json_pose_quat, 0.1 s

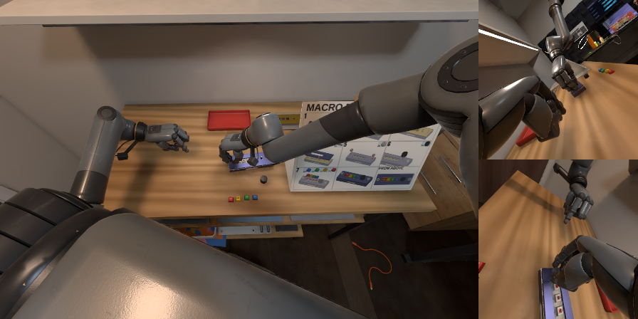R 449 190 42, 0 0 -100, 5 100 0, 9, tips 17 35 123, 25 62 125, 6 60 124, -14 43 56. L 420 359 66, 25 -47 -85, -40 75 -53, 0, tips 23 -44 81, 23 -47 124, 6 -44 75, -13 -41 67. Head 22 56. Camera 116 27 596, 52 21 -83, 37 -93 0
{"right": {"position": [0.449, 0.190, 0.042], "rotation": [0.001, 0.023, 1.000, 0.000], "gripper": 0.009, "thumb": [0.017, 0.035, 0.123], "index": [0.025, 0.062, 0.125], "middle": [0.006, 0.060, 0.124], "ring": [-0.014, 0.043, 0.056]}, "left": {"position": [0.420, 0.359, 0.066], "rotation": [0.068, -0.235, 0.932, -0.267], "gripper": 0.000, "thumb": [0.023, -0.044, 0.081], "index": [0.023, -0.047, 0.124], "middle": [0.006, -0.044, 0.075], "ring": [-0.013, -0.041, 0.067]}, "head": [0.382, 0.978]}

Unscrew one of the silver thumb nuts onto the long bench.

{"right": {"position": [0.450, 0.189, 0.041], "rotation": [0.001, 0.025, 1.000, 0.000], "gripper": 0.012, "thumb": [0.018, 0.034, 0.123], "index": [0.025, 0.063, 0.125], "ring": [-0.013, 0.042, 0.057]}, "left": {"index": [0.024, -0.046, 0.123]}}
